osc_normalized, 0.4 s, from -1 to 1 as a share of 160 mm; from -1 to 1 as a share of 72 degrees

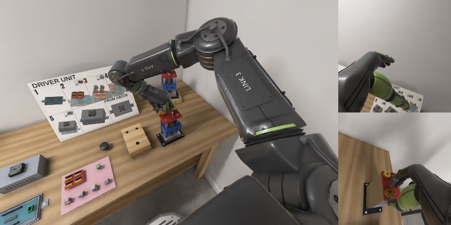R 467 -207 189, -6 -11 -99, -48 -87 12, 28, tips 15 25 125, 24 68 125, 7 68 125, -10 41 66, -21 39 59. L 398 195 608, 65 -64 -41, -76 -54 -37, 96, tips 15 12 123, 21 -106 124, 4 -106 125, -13 -107 122, -28 -104 102. Base. Head -29 45. Camera 95 -37 584, 62 -34 -71, -48 -88 0

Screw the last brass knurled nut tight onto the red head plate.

[-0.005, -0.003, -0.053, -0.001, -0.003, 0.578, 0.63, 0.000, 0.037, 0.000, 0.000, -0.032, 0.000, 0.000, -0.034, -0.001, 0.000, 0.000, 0.000, 0.000, 0.000, 0.000, 0.000, -0.003, 0.000, 0.000, 0.000, 0.000, -1.00, 0.000, 0.000, 0.000, 0.000, 0.000, 0.000, 0.000, 0.000, 0.000, 0.000, 0.000, 0.000, 0.000, 0.000, 0.000, 0.000, 0.000, 0.000, 0.000, 0.000]
